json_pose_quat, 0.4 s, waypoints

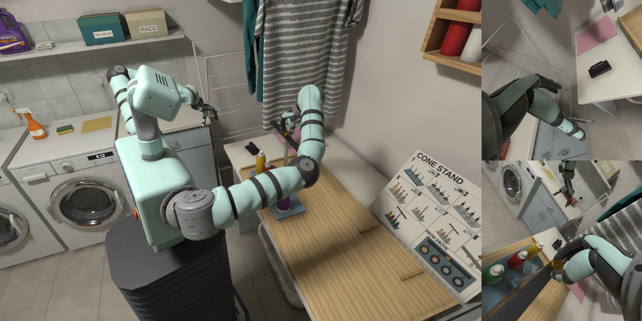R 533 15 317, 0 -1 -100, -3 100 -1, 19, tips 11 24 104, 21 55 106, 5 56 105. L 382 443 227, 0 0 -100, -94 -34 1, 81, tips 13 10 103, 18 -89 104, 3 -90 105. Base. Camera -52 -673 861, 38 70 -60, 86 -51 -6
{"right": {"position": [0.533, 0.015, 0.317], "rotation": [0.001, 0.013, -1.000, 0.004], "gripper": 0.019, "thumb": [0.011, 0.024, 0.104], "index": [0.021, 0.055, 0.106], "middle": [0.005, 0.056, 0.105]}, "left": {"position": [0.382, 0.443, 0.227], "rotation": [0.003, 0.820, -0.573, -0.001], "gripper": 0.081, "thumb": [0.013, 0.010, 0.103], "index": [0.018, -0.089, 0.104], "middle": [0.003, -0.090, 0.105]}, "base": [0.000, 0.000, 0.000]}

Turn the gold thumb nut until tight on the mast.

{"right": {"position": [0.532, 0.016, 0.318], "rotation": [0.002, -0.322, -0.947, 0.002], "gripper": 0.004, "thumb": [0.014, 0.036, 0.101], "index": [0.019, 0.048, 0.104], "middle": [0.005, 0.050, 0.103]}, "base": [0.000, 0.000, -0.001]}
